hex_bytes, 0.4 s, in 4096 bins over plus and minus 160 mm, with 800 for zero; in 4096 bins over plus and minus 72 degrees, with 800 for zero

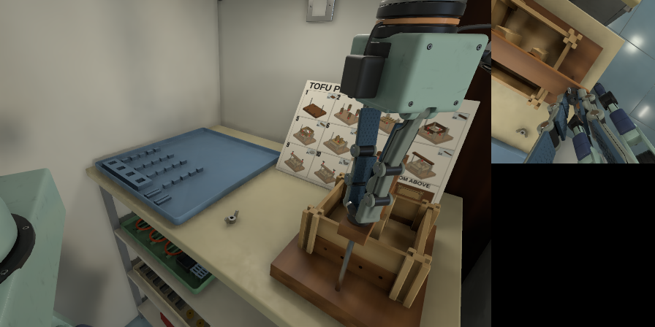R 149 177 247, 0 100 0, 14 0 -99, 17. Base. Camera 382, 1 46 89, 100 -2 0

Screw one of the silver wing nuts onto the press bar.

8087FE7FF7FE7FFBD8EBE800800800
